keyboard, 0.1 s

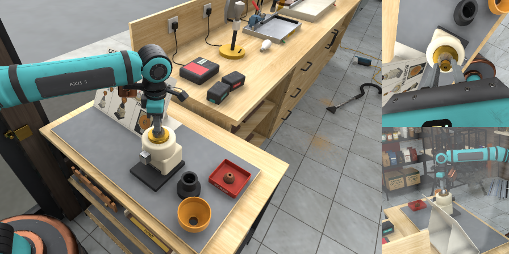R -86 565 605, 0 100 0, 0 0 -100, 30. Camera 807, 3 69 73, 100 -4 0

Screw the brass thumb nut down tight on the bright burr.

> s1 e2 x18
